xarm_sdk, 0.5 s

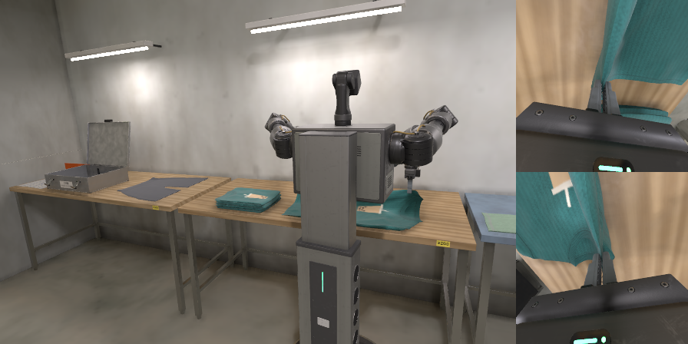R 599 -174 119, -9 0 -100, 99 5 -9, 5. L 570 427 118, -8 0 -100, -100 -5 8, 5. Base. Camera -1199 -413 646, 82 53 -23, 54 -84 -6
right.set_servo_cartesian([598.9, -173.6, 119.0, -175.1, 0.0, 92.9])
right.set_gripper_position(36)
left.set_servo_cartesian([570.0, 426.7, 118.2, 175.1, 0.1, -87.2])
left.set_gripper_position(38)
base.move(0.0, 0.0, 0.0)

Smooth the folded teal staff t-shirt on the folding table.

right.set_servo_cartesian([642.6, -171.5, 72.0, -177.3, -0.1, 92.9])
right.set_gripper_position(48)
left.set_servo_cartesian([612.5, 429.5, 70.5, 177.4, 0.1, -87.1])
left.set_gripper_position(50)
